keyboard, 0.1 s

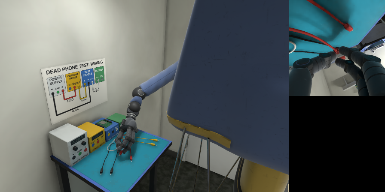R -115 601 789, -22 55 -80, 74 -44 -51, 0, tips 0 -12 176, 15 14 179, -15 7 177. Camera 660, 0 35 94, 100 -1 0

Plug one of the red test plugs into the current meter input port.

> a2 r1 w1 e3
